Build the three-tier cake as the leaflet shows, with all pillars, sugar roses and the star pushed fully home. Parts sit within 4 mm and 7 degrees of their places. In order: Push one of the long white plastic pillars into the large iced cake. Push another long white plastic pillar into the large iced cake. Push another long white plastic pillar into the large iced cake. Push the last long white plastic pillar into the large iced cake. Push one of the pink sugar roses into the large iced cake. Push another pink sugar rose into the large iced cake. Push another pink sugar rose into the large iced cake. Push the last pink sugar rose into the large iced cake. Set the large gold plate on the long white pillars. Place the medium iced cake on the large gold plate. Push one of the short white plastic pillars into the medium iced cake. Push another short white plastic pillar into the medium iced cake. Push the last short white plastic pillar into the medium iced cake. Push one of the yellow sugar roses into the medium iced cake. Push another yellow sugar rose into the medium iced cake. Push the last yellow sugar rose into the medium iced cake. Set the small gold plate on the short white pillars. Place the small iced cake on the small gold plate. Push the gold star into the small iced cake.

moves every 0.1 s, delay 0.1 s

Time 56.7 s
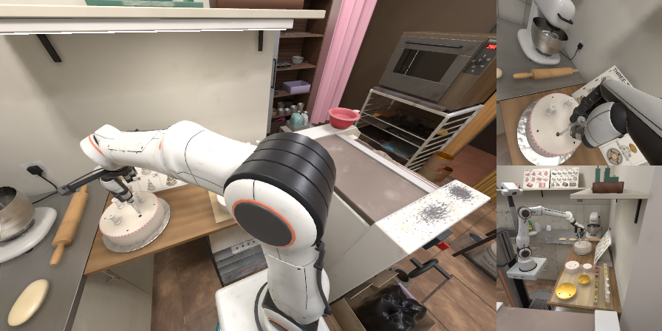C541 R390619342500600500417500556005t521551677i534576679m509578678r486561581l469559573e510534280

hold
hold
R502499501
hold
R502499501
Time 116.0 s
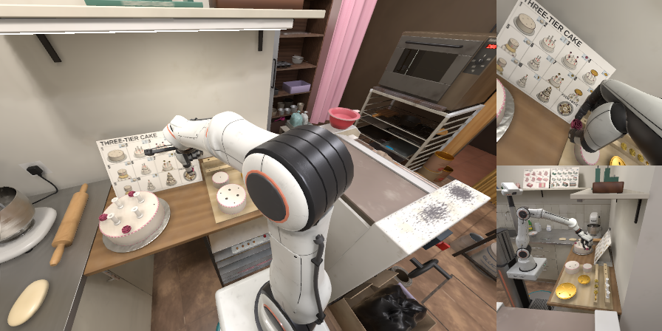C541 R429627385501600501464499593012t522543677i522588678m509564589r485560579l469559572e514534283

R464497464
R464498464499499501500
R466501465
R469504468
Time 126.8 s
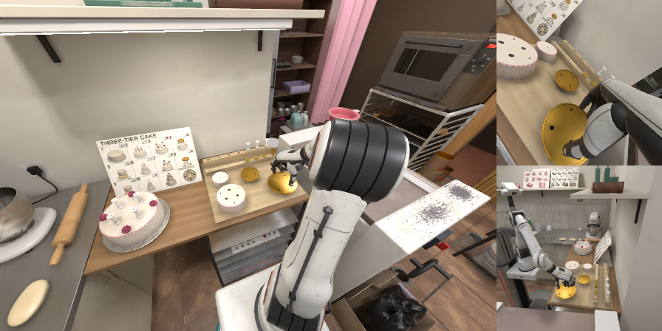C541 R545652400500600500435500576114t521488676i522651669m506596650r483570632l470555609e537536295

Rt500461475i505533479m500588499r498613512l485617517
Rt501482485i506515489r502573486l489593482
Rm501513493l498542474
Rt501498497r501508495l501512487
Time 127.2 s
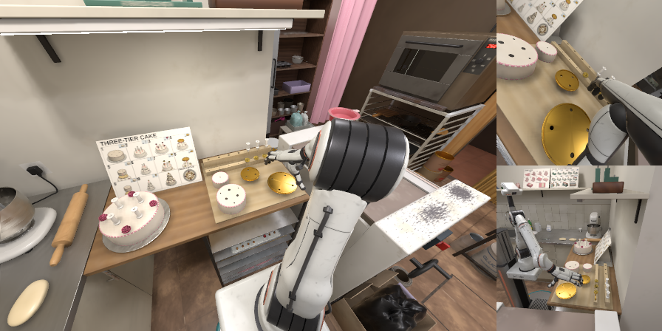C541 R545652400500600500435500576137t521448650i529684648m506684649r482683645l455672625e537536295

R499502499t500504502i501495505m500496505r500498504l504496504
R499509499t500510507i500489511m500489512r500491511l504491510
R499516499t500512511i500488512m500488512r500488512
R498521499t500512510i500488511m500487511r500487512l501497503
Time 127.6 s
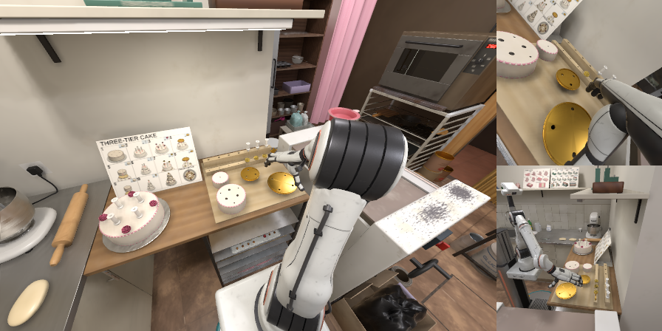C541 R544656399500600500435500576137t521456656i530675658m506675659r482676654l460667631e537537297

R499521499t500510507i500495505m500494505r500494505l500496503
R499515499t500506504i500495504m500495504r500495504
R500507499t500499500i500496503m500497503r500497503l500498502
R500502499t500498499
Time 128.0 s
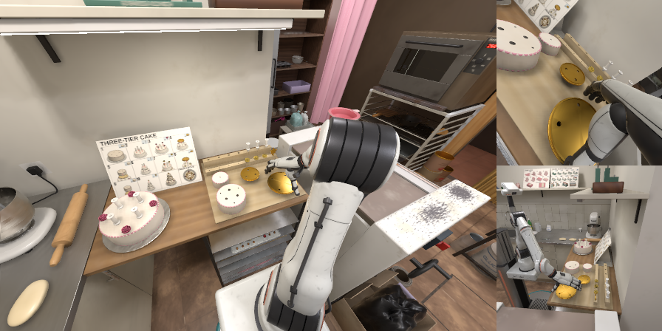C541 R544663399500600500435500576137t522465664i530667665m506667666r483668661l460663634e538538300

hold
Rr500499500
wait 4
Ri500497501m500498500
Rt500495498i500500501m500500499
Rt500500501i500501500m500501500
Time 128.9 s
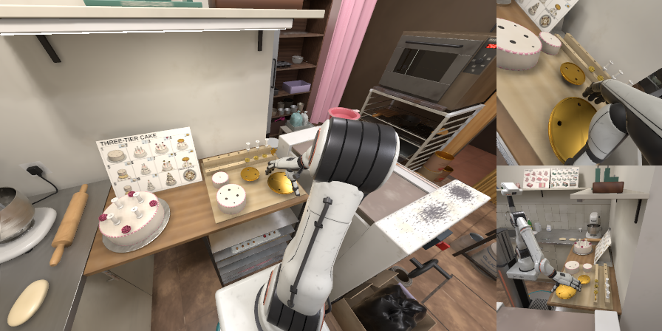C541 R544663399500600500435500576137t521462662i530664667m506665667r483666662l460663634e538538300

Rt500503502i500500501m500499502r500499501l500498501
Rt500509505i500493505m500493506r500493505l500493506
R500499500t500511506i500487508m500487508r500488508l500490508
Rt500511506i500486508m500487507r500488508l500490507
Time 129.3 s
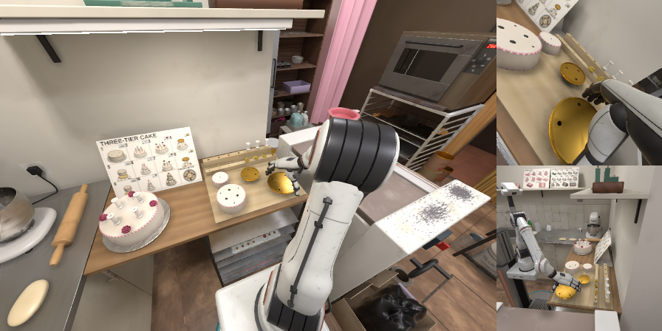C541 R544663399500600500435500576137t521470667i530658672m506659673r483659667l460657639e539538300

Rt500510506i500488506m500488505r500488506l501489507
Rt500507504i500499500m500496503r500495503l500495503
Rt500498498i500498501m500501500r500495501l500496503
Rt500502498i500496501m500501499
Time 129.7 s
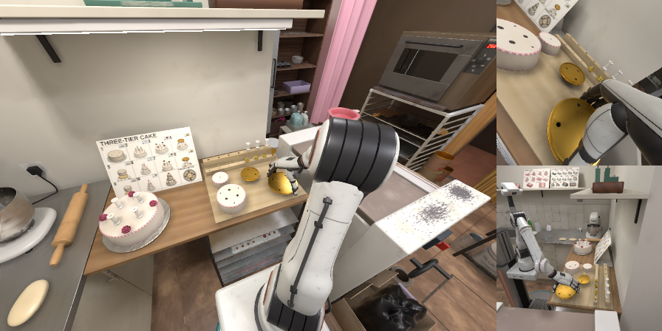C541 R544663400500600500435500576137t521475671i530653675m506651677r483649673l460647646e538538300

Rt500504499i500493502m500499499
R500499499t500506501m500498500
Rt500507503i500495502m500497501r500499500l500499501
R501499499
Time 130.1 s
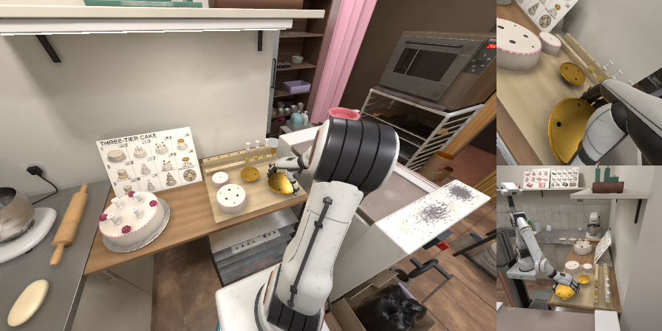C541 R544663400500600500435500576137t521477670i530651676m506651676r483647673l460645647e539538300

R501498499i499493503
R500494499t499504501r500498501
R499488499
R494480497
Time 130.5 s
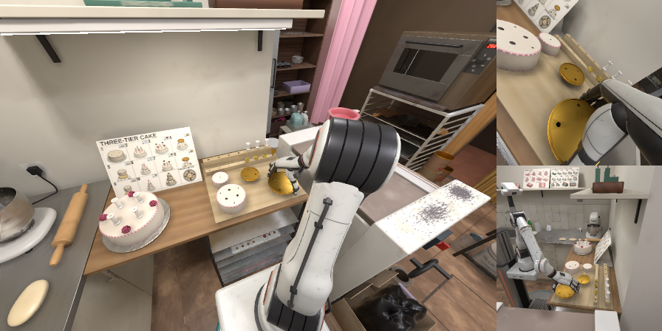C541 R544660399500600500435500576137t522476670i530651676m506651677r483646673l461642648e538538299

R486472495r499500500
R473470491
R462471488
R455474485
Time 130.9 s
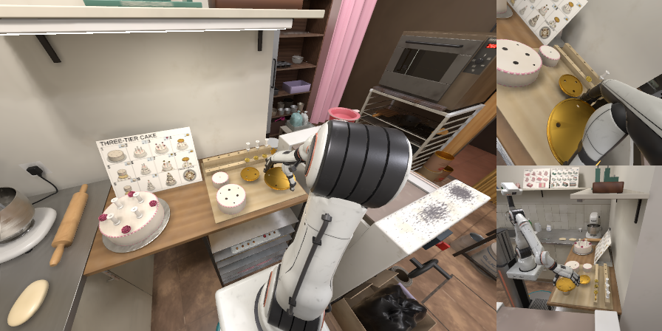C541 R533648396500600501435500576137t521476670i530651676m505651677r482646673l460642648e532534288

R453477485
R452481484
R452483483
R451484484500499501500
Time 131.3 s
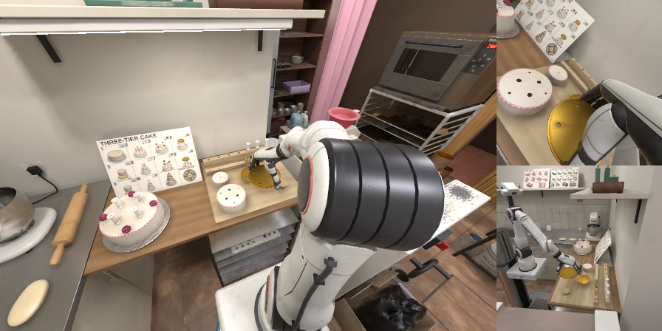C541 R513640389501600500435500576137t521476670i530651676m505651677r482646673l460642648e527532274

R452485486
R451487485
R449487483500499501500
R449488483
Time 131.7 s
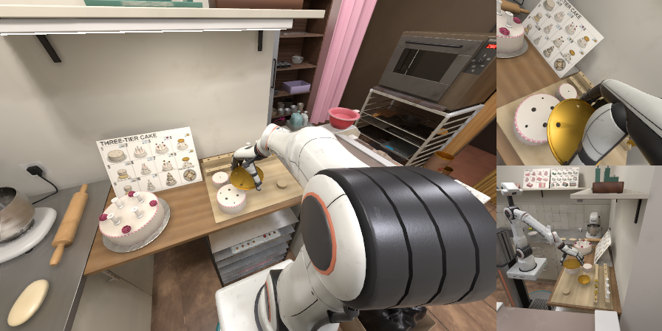C541 R490634382501600501434500576137t521476670i530651676m505651677r482646673l460642648e527533265

R452489483
R451490483
R448490482
R447490482
